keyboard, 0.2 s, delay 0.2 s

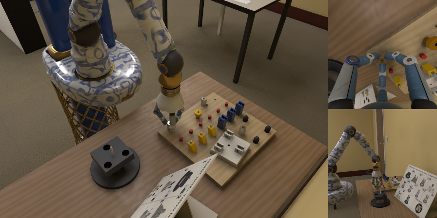R 11 648 575, 0 100 0, 92 0 -38, 21, tips 0 -19 146, 15 9 146, -16 9 146. Base. Camera 704, -1 71 71, 100 2 0

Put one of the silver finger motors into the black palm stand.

> x19 thumb 0 8 -4 index -10 -6 -6 middle 11 -6 -6
